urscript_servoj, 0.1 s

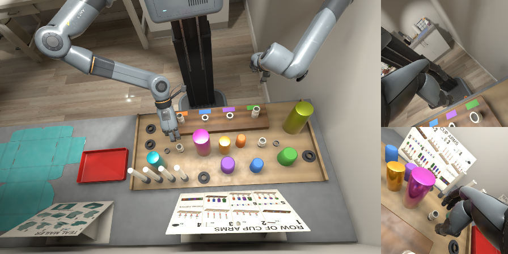R joints 66 60 -112 121 8 -59 115, 468 -117 162, 0 1 -100, 100 2 0, 50, tips 17 13 123, 27 80 125, 6 80 125, -13 40 67. L joints 49 81 -70 112 -76 95 39, 325 260 270, 2 -1 -100, 100 0 2, 42, tips 17 -17 123, 26 -76 124, 6 -77 125, -13 -40 67. Torso joints 822. Base. Camera 848 23 948, -44 -9 -89, 9 99 -14
servoj([1.1440, 1.0508, -1.9607, 2.1199, 0.1337, -1.0309, 1.9992]) # right
rq_move(122) # right
set_thumb([0.017, 0.013, 0.123]) # right
set_index([0.027, 0.080, 0.125]) # right
set_middle([0.006, 0.080, 0.125]) # right
set_ring([-0.013, 0.040, 0.067]) # right
servoj([0.8547, 1.4197, -1.2264, 1.9475, -1.3211, 1.6567, 0.6816]) # left
rq_move(143) # left
set_thumb([0.017, -0.017, 0.123]) # left
set_index([0.026, -0.076, 0.124]) # left
set_middle([0.006, -0.077, 0.125]) # left
set_ring([-0.013, -0.040, 0.067]) # left
set_torso([0.822])
set_base([0.000, 0.000, 0.0000])

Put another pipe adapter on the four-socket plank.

servoj([1.1205, 0.9841, -1.9293, 1.9625, 0.1706, -0.9535, 1.9805]) # right
set_thumb([0.016, 0.013, 0.123]) # right
set_index([0.026, 0.080, 0.125]) # right
set_ring([-0.013, 0.041, 0.067]) # right
rq_move(142) # left
set_thumb([0.018, -0.017, 0.123]) # left
set_middle([0.006, -0.077, 0.124]) # left
set_ring([-0.013, -0.040, 0.066]) # left
set_base([0.000, 0.000, -0.0003])
